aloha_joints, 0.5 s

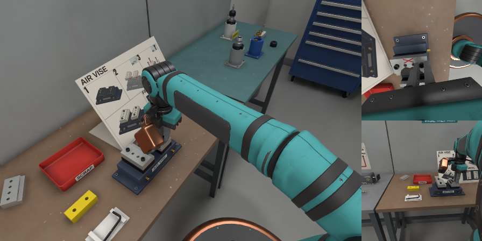R joints 33 -20 117 0 83 -114, 393 -211 970, 1 0 -100, -99 14 -1, 12. Camera 165 256 1525, 25 -69 -68, -94 -34 0
[0.568, -0.346, 2.036, 0.002, 1.442, -1.997, 0.11]

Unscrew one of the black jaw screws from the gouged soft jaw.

[0.565, -0.344, 2.034, -0.001, 1.450, -2.892, 0.00]
